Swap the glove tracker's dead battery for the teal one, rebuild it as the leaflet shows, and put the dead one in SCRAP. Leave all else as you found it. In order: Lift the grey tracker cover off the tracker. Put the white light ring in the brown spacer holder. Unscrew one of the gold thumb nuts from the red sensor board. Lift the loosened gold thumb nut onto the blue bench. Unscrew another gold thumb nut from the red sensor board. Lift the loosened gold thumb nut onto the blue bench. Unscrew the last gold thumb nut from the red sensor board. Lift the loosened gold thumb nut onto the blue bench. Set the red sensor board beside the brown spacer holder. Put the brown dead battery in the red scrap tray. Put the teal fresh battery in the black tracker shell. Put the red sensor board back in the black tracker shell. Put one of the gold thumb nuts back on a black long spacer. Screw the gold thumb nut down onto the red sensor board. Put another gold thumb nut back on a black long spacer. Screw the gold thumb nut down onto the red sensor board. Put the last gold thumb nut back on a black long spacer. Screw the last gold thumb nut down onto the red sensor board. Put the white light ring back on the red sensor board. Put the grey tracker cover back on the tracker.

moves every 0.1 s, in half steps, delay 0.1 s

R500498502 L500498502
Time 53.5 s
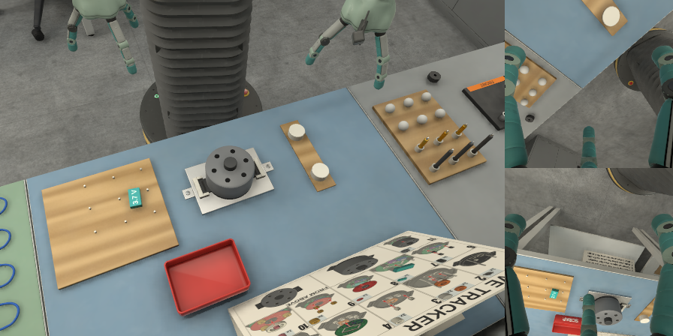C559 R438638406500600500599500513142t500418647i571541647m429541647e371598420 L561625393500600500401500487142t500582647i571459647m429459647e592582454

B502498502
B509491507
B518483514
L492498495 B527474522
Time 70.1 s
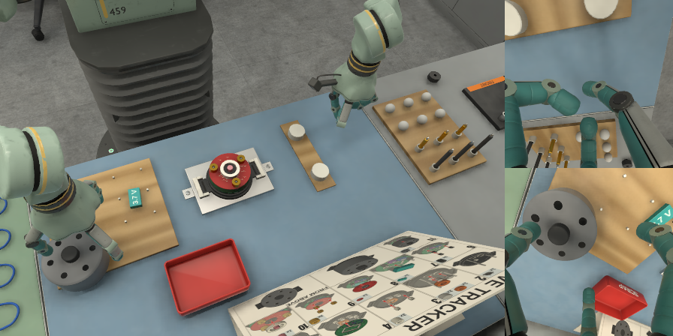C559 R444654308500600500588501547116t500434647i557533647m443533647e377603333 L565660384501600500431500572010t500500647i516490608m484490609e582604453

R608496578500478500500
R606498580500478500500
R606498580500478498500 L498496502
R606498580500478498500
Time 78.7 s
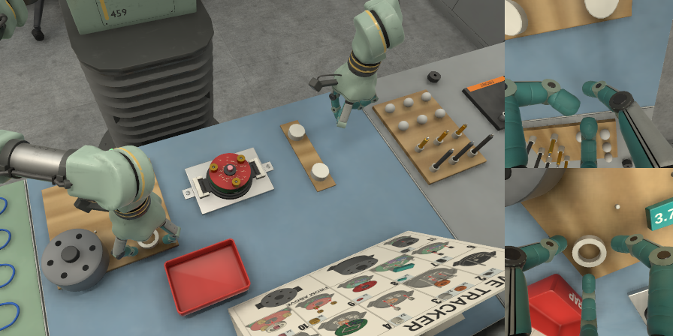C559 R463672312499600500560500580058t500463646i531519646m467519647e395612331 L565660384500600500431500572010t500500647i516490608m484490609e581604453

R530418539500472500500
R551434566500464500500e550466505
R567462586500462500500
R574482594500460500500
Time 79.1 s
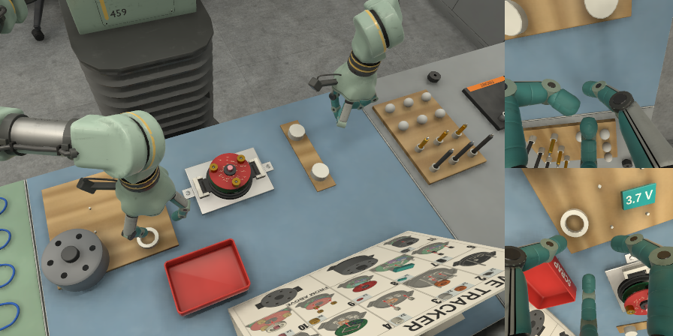C559 R470659320500600500545500589058t500463646i531519646m467519647e399604332 L565660384501600500431500572010t500500647i516490608m484490609e582604453

R576494597500460500500
R576496597500462500500
R574498594500464500500
R571500590500466500500
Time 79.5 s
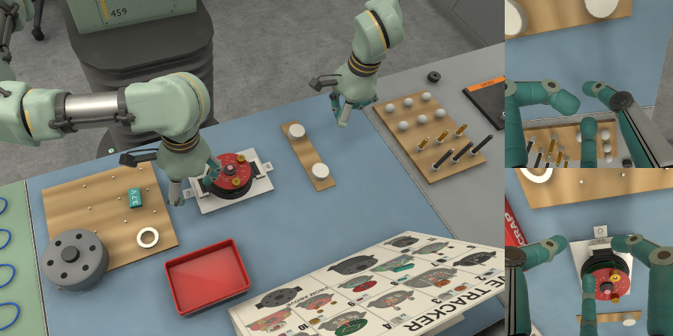C559 R485658338500600500521501598058t500463646i531519646m467519647e415603335 L565660384500600500431500572010t500500647i516490608m484490609e581604453

R558504575500470498500
R539510552500478498500
R519510528500486498500
R505506513
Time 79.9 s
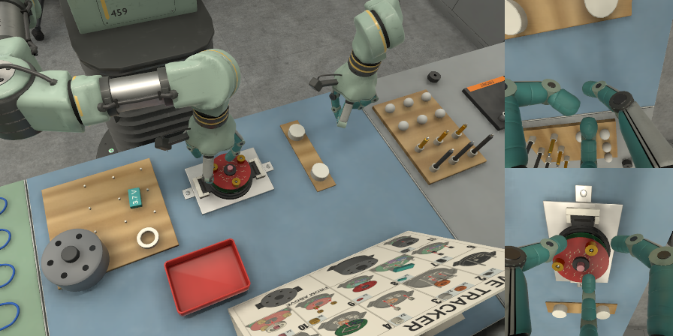C559 R494660349500600499506501600058t500463646i531519646m467519647e424603337 L565660384500600500431500572010t500500647i516490608m484490609e581604453

hold
hold
hold
R498498502t500504500i497498500m504498500
R498500502t500511500i491494500m511494500
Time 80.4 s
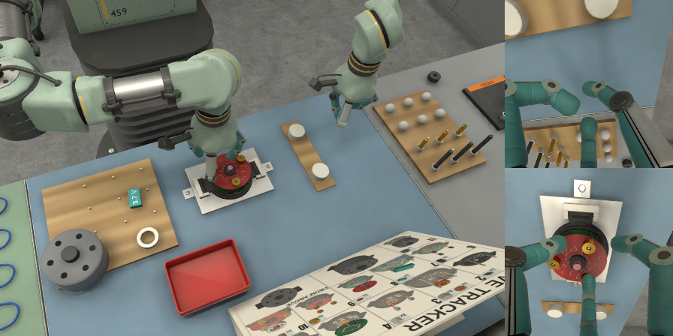C559 R494660349500600499505501600057t500464646i531518646m468518647e424604337 L565660384500600500431500572010t500500647i516490608m484490609e581604453

R498502500t500511500
Rt500511500i491494500m511494500
R498502502t500501500i498499500m503498499
Rt500505498i494497498m507496497
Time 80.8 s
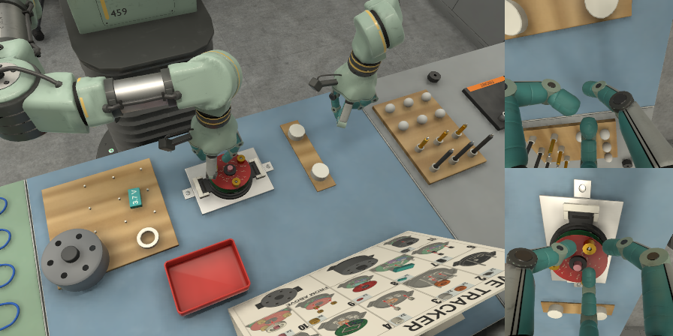C559 R494661349500600499505500600032t500476646i522512646m479512647e424604337 L565660384500600500431500572010t500500647i516490608m484490609e581604453

R498502502t500503500i496498500m503498500
Ri497498501
R498502502i498499501
R496502502t500502499i497498499m503498499
